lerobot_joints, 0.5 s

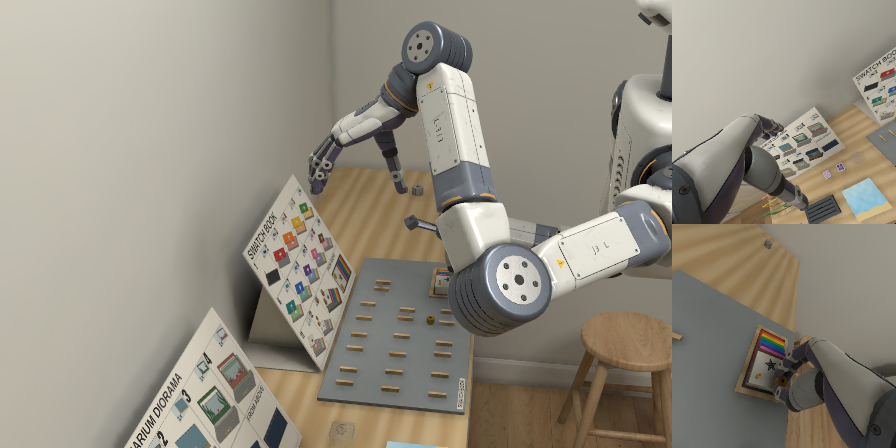R joints 0 14 0 101 -24 -107 96, 404 -401 49, 1 0 -100, -22 -98 0, 9, tips 14 34 124, 23 57 125, 6 59 124, -10 42 56, -22 41 51. L joints 81 45 -36 111 65 -115 46, 518 248 548, 0 0 -100, -100 0 0, 96, tips 15 12 123, 21 -106 124, 4 -106 125, -13 -107 122, -28 -104 102. Torso joints 832. Base. Camera 329 1364 1015, 18 -89 -42, -98 -19 -2
{"right_j1.pos": 0.3, "right_j2.pos": 13.6, "right_j3.pos": 0.1, "right_j4.pos": 100.9, "right_j5.pos": -23.7, "right_j6.pos": -107.1, "right_j7.pos": 95.7, "right_grip.pos": 9, "right_thumb_x.pos": 14.2, "right_thumb_y.pos": 33.7, "right_thumb_z.pos": 123.8, "right_index_x.pos": 23.4, "right_index_y.pos": 56.8, "right_index_z.pos": 124.7, "right_middle_x.pos": 6.2, "right_middle_y.pos": 58.7, "right_middle_z.pos": 124.5, "right_ring_x.pos": -9.7, "right_ring_y.pos": 42.5, "right_ring_z.pos": 56.0, "right_little_x.pos": -21.8, "right_little_y.pos": 41.5, "right_little_z.pos": 50.7, "left_j1.pos": 80.9, "left_j2.pos": 45.4, "left_j3.pos": -36.2, "left_j4.pos": 111.4, "left_j5.pos": 65.3, "left_j6.pos": -115.1, "left_j7.pos": 45.5, "left_grip.pos": 100, "left_thumb_x.pos": 15.0, "left_thumb_y.pos": 12.0, "left_thumb_z.pos": 123.1, "left_index_x.pos": 21.1, "left_index_y.pos": -105.6, "left_index_z.pos": 124.2, "left_middle_x.pos": 4.0, "left_middle_y.pos": -106.2, "left_middle_z.pos": 125.3, "left_ring_x.pos": -12.6, "left_ring_y.pos": -106.9, "left_ring_z.pos": 121.5, "left_little_x.pos": -28.2, "left_little_y.pos": -104.4, "left_little_z.pos": 102.2, "t1.pos": 832.3, "forward.pos": 0.0, "left.pos": 0.0, "turn_left.pos": 0.0}

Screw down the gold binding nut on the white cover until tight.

{"right_j1.pos": 6.2, "right_j2.pos": 9.8, "right_j3.pos": 3.4, "right_j4.pos": 94.5, "right_j5.pos": -26.5, "right_j6.pos": -115.0, "right_j7.pos": 105.4, "right_grip.pos": 0, "right_thumb_x.pos": 16.6, "right_thumb_y.pos": 44.7, "right_thumb_z.pos": 121.1, "right_index_x.pos": 22.5, "right_index_y.pos": 53.4, "right_index_z.pos": 123.9, "right_middle_x.pos": 6.1, "right_middle_y.pos": 54.8, "right_middle_z.pos": 122.7, "right_ring_x.pos": -9.9, "right_ring_y.pos": 41.8, "right_ring_z.pos": 56.4, "right_little_x.pos": -21.4, "right_little_y.pos": 41.5, "right_little_z.pos": 50.6, "left_j1.pos": 80.9, "left_j2.pos": 45.4, "left_j3.pos": -36.2, "left_j4.pos": 111.3, "left_j5.pos": 65.3, "left_j6.pos": -115.0, "left_j7.pos": 45.4, "left_grip.pos": 100, "left_thumb_x.pos": 15.0, "left_thumb_y.pos": 12.0, "left_thumb_z.pos": 123.1, "left_index_x.pos": 21.1, "left_index_y.pos": -105.6, "left_index_z.pos": 124.2, "left_middle_x.pos": 4.0, "left_middle_y.pos": -106.2, "left_middle_z.pos": 125.3, "left_ring_x.pos": -12.6, "left_ring_y.pos": -106.9, "left_ring_z.pos": 121.5, "left_little_x.pos": -28.2, "left_little_y.pos": -104.4, "left_little_z.pos": 102.2, "t1.pos": 831.8, "forward.pos": 0.0, "left.pos": 0.0, "turn_left.pos": 0.0}
